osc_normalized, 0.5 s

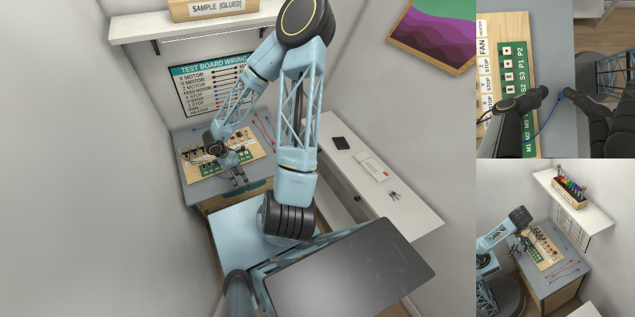R 414 21 117, -5 -36 -93, -99 10 2, 26, tips 0 -26 176, 30 125 157, 0 24 178, -30 123 159. Base. Camera 4 177 900, 50 -20 -84, -37 -93 0

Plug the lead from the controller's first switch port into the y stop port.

[-0.086, 0.124, -0.182, -0.443, 0.019, -0.034, 0.65, 0.000, 0.000, 0.000, 0.000, 0.000, 0.000, 0.000, 0.000, 0.000, 0.000, 0.000, 0.000, 0.000, 0.000, 0.000]
